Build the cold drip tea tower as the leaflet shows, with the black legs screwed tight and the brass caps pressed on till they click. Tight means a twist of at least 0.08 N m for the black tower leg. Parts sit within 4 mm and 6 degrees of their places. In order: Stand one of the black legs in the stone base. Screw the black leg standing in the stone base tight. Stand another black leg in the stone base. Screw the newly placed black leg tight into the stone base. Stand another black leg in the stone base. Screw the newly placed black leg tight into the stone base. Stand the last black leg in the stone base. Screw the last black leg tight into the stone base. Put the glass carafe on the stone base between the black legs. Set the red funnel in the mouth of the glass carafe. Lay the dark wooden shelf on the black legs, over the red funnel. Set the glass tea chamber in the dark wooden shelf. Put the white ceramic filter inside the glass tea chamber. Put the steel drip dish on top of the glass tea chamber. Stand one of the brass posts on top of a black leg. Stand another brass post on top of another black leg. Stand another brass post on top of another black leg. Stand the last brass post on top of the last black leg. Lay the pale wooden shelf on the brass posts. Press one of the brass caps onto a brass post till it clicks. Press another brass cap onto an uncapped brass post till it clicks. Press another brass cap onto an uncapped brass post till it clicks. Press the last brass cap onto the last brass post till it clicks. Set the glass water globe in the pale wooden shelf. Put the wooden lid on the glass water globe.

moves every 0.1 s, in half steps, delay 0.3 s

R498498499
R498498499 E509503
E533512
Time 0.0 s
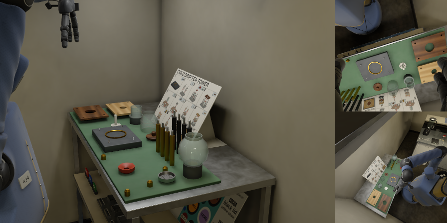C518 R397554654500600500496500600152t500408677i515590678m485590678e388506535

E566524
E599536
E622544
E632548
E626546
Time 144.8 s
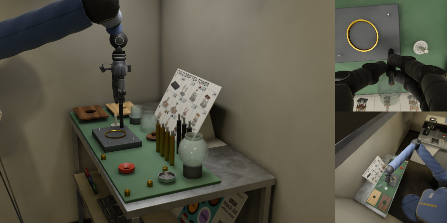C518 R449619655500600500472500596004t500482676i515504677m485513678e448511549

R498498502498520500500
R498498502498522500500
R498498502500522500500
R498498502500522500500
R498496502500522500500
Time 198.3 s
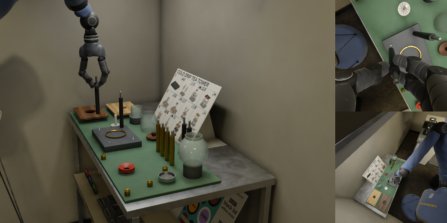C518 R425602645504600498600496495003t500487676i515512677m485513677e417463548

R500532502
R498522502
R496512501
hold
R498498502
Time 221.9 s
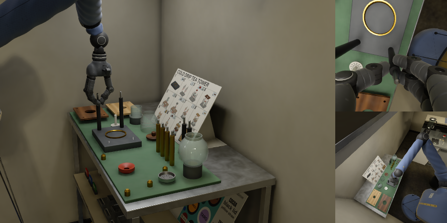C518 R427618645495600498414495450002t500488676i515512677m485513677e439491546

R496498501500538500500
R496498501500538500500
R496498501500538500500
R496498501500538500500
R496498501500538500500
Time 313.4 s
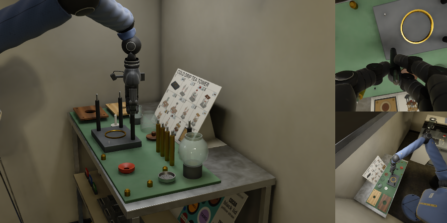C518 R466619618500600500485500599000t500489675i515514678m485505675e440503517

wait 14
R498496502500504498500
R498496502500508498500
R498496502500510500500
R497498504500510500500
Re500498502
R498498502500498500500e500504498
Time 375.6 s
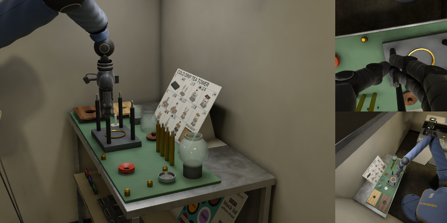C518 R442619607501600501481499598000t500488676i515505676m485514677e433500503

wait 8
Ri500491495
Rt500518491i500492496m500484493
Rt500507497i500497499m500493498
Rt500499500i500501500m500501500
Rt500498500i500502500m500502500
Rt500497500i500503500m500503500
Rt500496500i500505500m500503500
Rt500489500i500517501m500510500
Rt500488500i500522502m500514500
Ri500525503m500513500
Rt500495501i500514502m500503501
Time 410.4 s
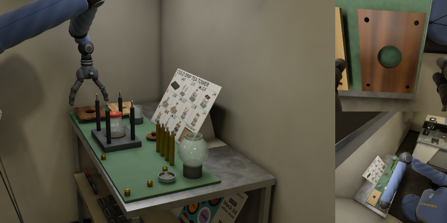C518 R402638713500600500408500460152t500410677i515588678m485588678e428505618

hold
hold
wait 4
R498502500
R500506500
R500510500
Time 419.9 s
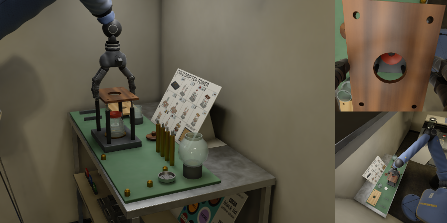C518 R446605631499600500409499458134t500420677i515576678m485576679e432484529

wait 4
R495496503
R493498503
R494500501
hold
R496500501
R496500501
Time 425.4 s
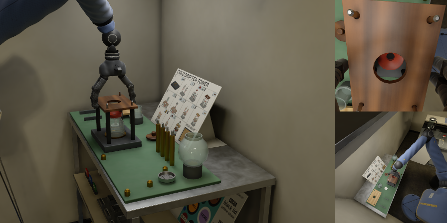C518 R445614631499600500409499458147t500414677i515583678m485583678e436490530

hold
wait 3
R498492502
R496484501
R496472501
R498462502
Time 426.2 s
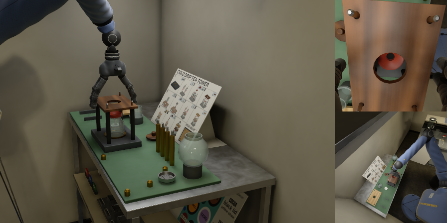C518 R445613631499600500409499458152t500410677i515589678m485588678e436489530

R498450502
R499442504t500503500i500497500m500497500
R504438521t500505502i500496502m500497501e483470513
R510444545t500503500i500497500m500498500e487470536
R518466568t500509499i500495499m500491499e501484563
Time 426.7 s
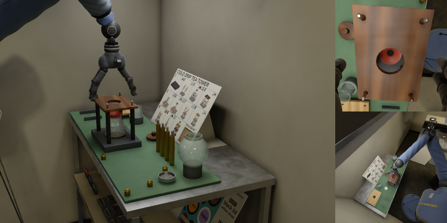C518 R445603631500600500409500458152t500410677i515588678m485587679e432484528

R523486586500502500500t500509499i500490499m500490499e510500579
R524496590t500509499i500489499m500490499e513506586
R524498590t500507500i500488500m500489500
R524498588500500498500t500506500i500488500m500488500
R524498588t500506500i500487500m500488500
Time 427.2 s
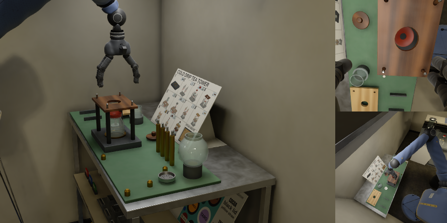C518 R451595650499600500409499459131t500423677i515576678m485575678e432480546

R524498590t500506500i500488500m500488500
R524500590t500507500i500488500m500488500e498512589
R524502588t500508500i500488500m500488500e496512587
R521506585t500509500i500495500m500495500e497520585
R519530575t500509500i500495500m500495500e505534574
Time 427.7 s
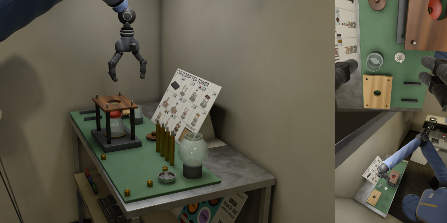C518 R458595674499600499409499459103t500432677i515558678m485558678e432482570

R515556560502502498500t500510500i500497500m500497500e513546561
R510574534t500510500
R502584513t500501500i500497500m500497500
R498588502t500507499i500491499m500491499
R498582500t500502500i500498500m500499500
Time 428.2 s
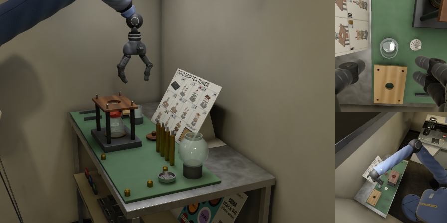C518 R464606691499600500408499460081t500446677i515549678m485549678e434491589

R498574502500500498500t500510499i500495500m500495500
R498564502t500499500i500504500m500504500
R496556501t500499500i500504500
R498548500m500504500e511530508
R498540500
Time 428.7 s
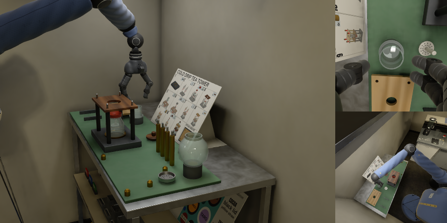C518 R464628692499600500409499460068t500454676i515544678m485545678e440504591

R498530502t500499500
R498520502
R498512502
R498504500
R498500500
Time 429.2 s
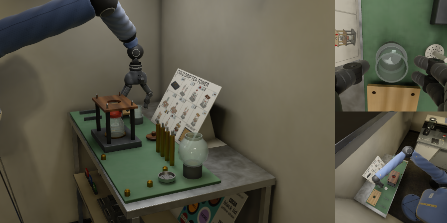C518 R464638692499600500409499460075t500450677i515548678m485548678e442510592

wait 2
Rt500505500i500495500m500495500
hold
Rt500505500m500495500
Rt500505500i500495500m500495500
Rt500505500i500495500m500495500
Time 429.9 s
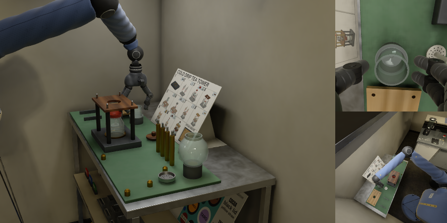C518 R464639691500600500409500460072t500452677i515546678m485546678e442510592

Rt500505500i500495500m500495500
Rt500505500i500495500m500495500
Rt500505500i500495500m500495500
R498498502t500505500i500495500m500495500
Rt500501500i500495500m500495500
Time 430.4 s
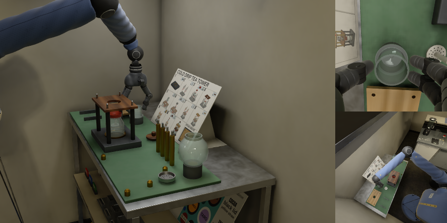C518 R464639691500600500409500460057t500460677i515540678m485539678e442510592

Ri500500501m500499500
Rt500505499i500498500m500497500
Rt500510498i500495499m500495499
Rt500512497i500492498m500492498
Ri500492498
Rt500511497i500491498m500491498
hold
Ri500491498
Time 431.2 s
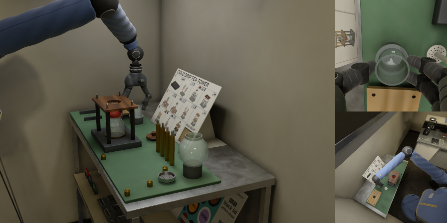C518 R464639691500600500409500460048t500465676i515535678m485534678e442510592

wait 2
R498492502
R498486502
R498476502
R498470502
R498462502
R496456501
R498448502
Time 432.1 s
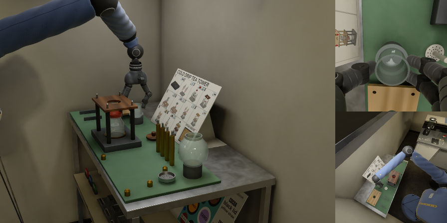C518 R464635692500600500408500460048t500465676i515535678m485534678e441508591

R498440502
R496434501e484464499
R496428501e480460500
R498424502e480462500
R498422502e480464500
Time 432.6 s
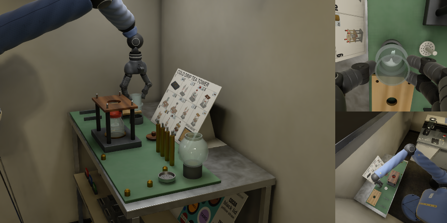C518 R464621692500600500408500460048t500465676i515535678m485534678e438500590

R498420502e478462500
R498422500e478462500
R495422493e479464494
R491424484e481464484
R488434467e483466468
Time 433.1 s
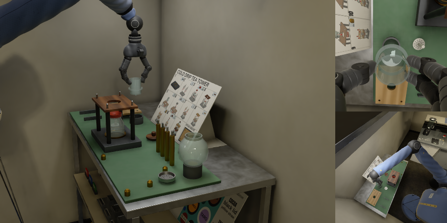C518 R464600691500600500409500460048t500465676i515535678m485534678e432488588

R482446452e490468453
R479462439e497476440
R476478432e502484433
R477490429e505492430
R477496429e505496430
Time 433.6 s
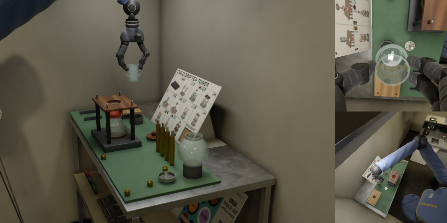C518 R460585681500600501409500460048t500465676i515535678m485534678e428478576

R475498428e503498429
R473498428e501496429
R473496428
R475496428
R476498431
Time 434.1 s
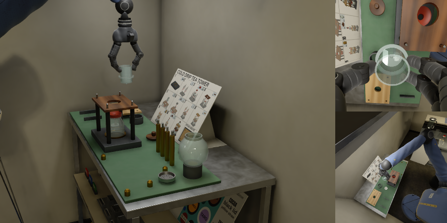C518 R454584661500600501409500460048t500465676i515535678m485534678e428475555

R477498435
R479500439
R480502445e494502446
R482510454e496504457
R486518465
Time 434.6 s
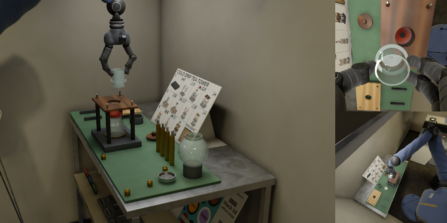C518 R449584642500600501408500460048t500465676i515535678m485534678e427475536

R490526476
R493528484
R494524491
R494520497500502500500
R496514499
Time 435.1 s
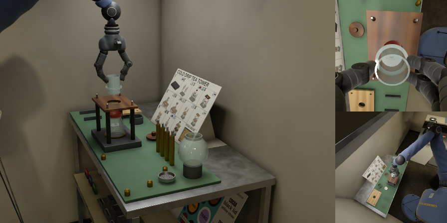C518 R446590632500600500409500460048t500465676i515535678m485534678e428478527

R498510502
hold
hold
hold
R498498502
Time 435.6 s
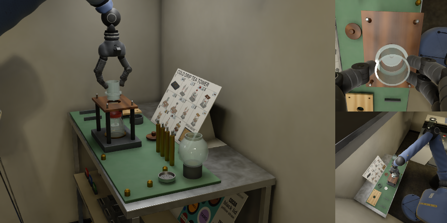C518 R445594632499600500408500460048t500465676i515535678m485534678e429481527

R500500502
R500502502
R500504502
R498504502
R496502501
R496502501
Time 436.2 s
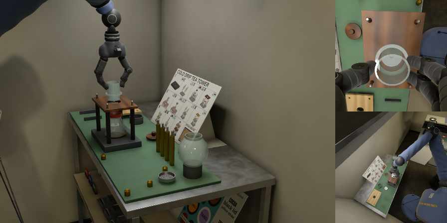C518 R446595632500600500408500460048t500465676i515535678m485534678e430481527

R498502502
R498502502
R498500502
R498500502
R498500502
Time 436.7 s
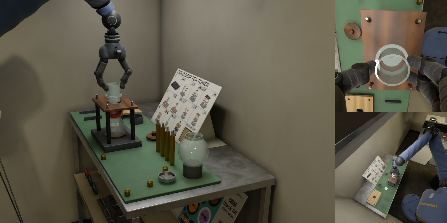C518 R446597632500600500408500460048t500465676i515535678m485534678e430482527

R498500502
R496502501
R496502501
R498500502
R498502502
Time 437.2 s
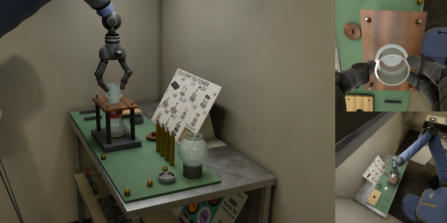C518 R446598632500600500408500460048t500465676i515535678m485534678e431482527

R498504502e500500500
R498504502
R498504502
R498506502
R498506502
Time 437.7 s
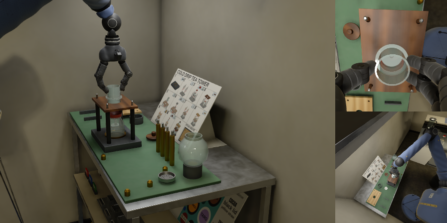C518 R446599632499600500408500460048t500465676i515535678m485534678e431482528

R498506502
R496504501
R496504501
R498502502
R498502502
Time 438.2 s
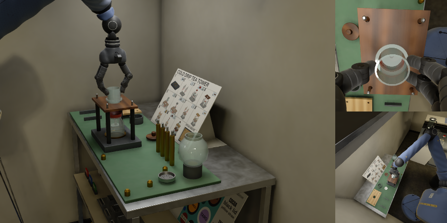C518 R446601632500600500408500460048t500465676i515535678m485534678e432484528

hold
R496500501
R498500502
R498502502
hold
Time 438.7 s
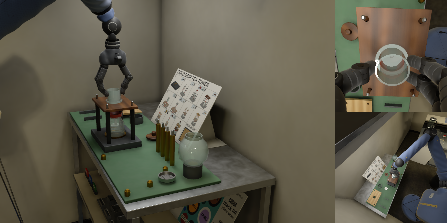C518 R446603632500600500408500460047t500465676i515535678m485534678e432484528

R498500502t500510498i500490497
R498500502
R498502502
hold
R498498502
hold
R498498502
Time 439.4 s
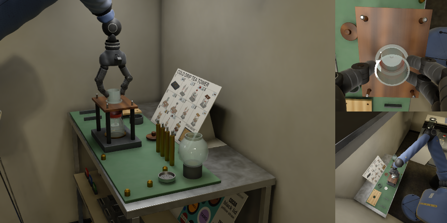C518 R446603632500600500408500460047t500464676i515535677m485534678e433485528

hold
hold
hold
Rt500508499i500493499m500494499
Rt500503500i500498500m500498500
Rt500499500i500501500m500501500
Rt500498500i500502500m500502500
Rt500497500i500503500m500503500
Rt500496500i500504500m500504500
Rt500490500i500510500m500511500
Ri500508500m500509500
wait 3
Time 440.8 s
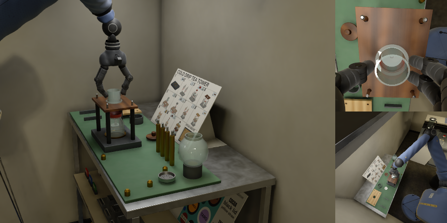C518 R446603632500600500408500460064t500456677i515543678m485542678e433485528

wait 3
R498490502
R498482502
R496470501
R496460501
R497448506500502500500
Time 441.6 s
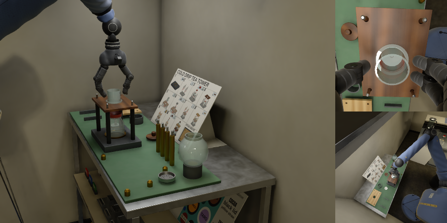C518 R446602632500600500408500460071t500452677i515546678m485546678e432484528

R495442515500506500500
R494452533500518500500e487474526
R491470547498532500500t500503500i500497500m500497500e490472545
R490486553498536500500i500498500e499486551
R490494555500536500500t500503500i500497500m500497500e508500546
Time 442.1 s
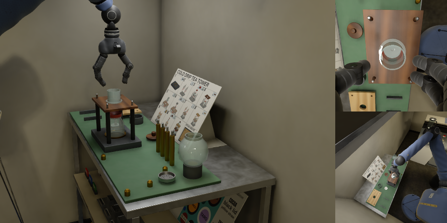C518 R445589635500600501406500467071t500452677i515546678m485546678e428478529

R493498551500538500500t500505500i500495500m500495500
R493498551500538498500t500502500i500499500m500499500
R490498553500536498500t500506499i500496500m500496500
R490498553500536500500t500505500i500494500m500495500e501498547
R492498553500536500500t500505500i500490500e498496546
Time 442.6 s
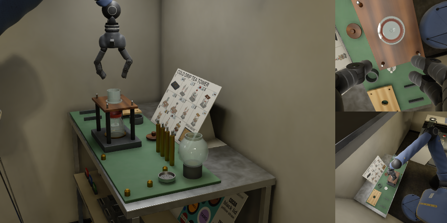C518 R444588649500600500400500501062t500457677i515542678m485542678e429476543

R492496553502536498500t500508500m500492500e504504545
R490498553502536498500t500505500m500495500e508512544
R492500553500536500500t500508500i500493500m500492500
R489508559500532500500t500501500i500499500m500499500
R490518563500524498500t500504499i500497499m500497499e503510560
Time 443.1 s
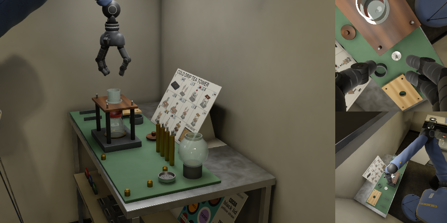C518 R442588664501600500406500535045t500466676i515532678m485534678e429476557

R493540550500512498500t500503500i500497500m500497500e505514550
R495560530t500504500i500496500m500495500e516530533
R497572514502500500500t500504501i500497501e527544517
R499574504t500503500i500496500m500495500e529546509
R498576500i500499500m500498500e529548507
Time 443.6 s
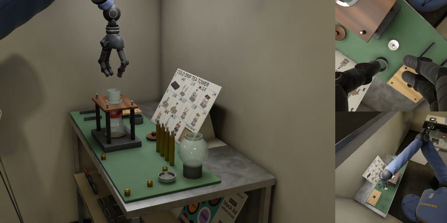C518 R440597677501600499414501552034t500472676i515527678m485529678e431481571

R496576501t500506498i500495499m500495499e527548509
R496574501t500501500i500499500m500499500e526548511
R498570502t500505499i500496499m500497499e524546511
R498562502t500498501i500500501m500500501e521542510
R496554501
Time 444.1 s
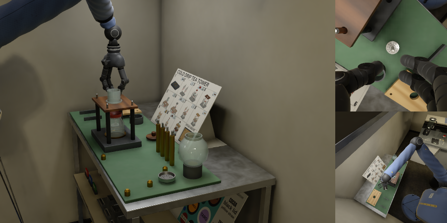C518 R441618677500600500414500552023t500477676i515523677m485523677e438493574

R496544501
R498534502
R498522502
R498512502
R498506502
